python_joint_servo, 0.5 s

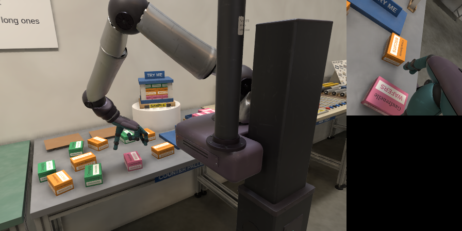R joints -73 57 -38 93 9 67 134, 390 231 914, 0 0 -100, -15 -99 0, 96, tips 15 -12 123, 24 105 125, 6 107 126, -10 40 66, -21 39 59. Torso joints 757. Base. Camera -392 490 1275, 82 -49 -29, -52 -86 -3
arm.servo_j([-1.275, 0.993, -0.664, 1.632, 0.151, 1.177, 2.346])
arm.gripper.move(0.096)
arm.move_thumb(0.015, -0.012, 0.123)
arm.move_index(0.024, 0.105, 0.125)
arm.move_middle(0.006, 0.107, 0.126)
arm.move_ring(-0.010, 0.040, 0.066)
arm.move_little(-0.021, 0.039, 0.059)
torso.move(0.757)
base.move(0.000, 0.000, 0.000)

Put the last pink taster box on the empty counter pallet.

arm.servo_j([-1.267, 1.017, -0.653, 1.628, 0.162, 1.155, 2.349])
arm.move_thumb(0.015, -0.013, 0.123)
arm.move_index(0.024, 0.105, 0.124)
arm.move_ring(-0.010, 0.040, 0.065)
arm.move_little(-0.022, 0.039, 0.059)
